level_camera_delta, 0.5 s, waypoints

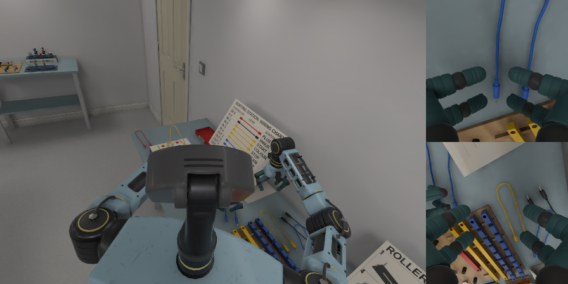R 306 691 668, 0 100 0, 100 0 6, 57, tips 19 -36 119, 19 36 119, -19 36 119, -19 -36 119. L 138 831 651, 0 100 0, 100 0 2, 22, tips 19 19 109, 19 -19 109, -19 -19 109, -19 19 109. Base. Camera 862, 5 58 81, 100 -9 0

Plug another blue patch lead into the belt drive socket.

R500500500500500500499t500500500i500500500m500500500r500499500 L499532499500501500501t500500500i500500500m500500500r500500500 B500500500
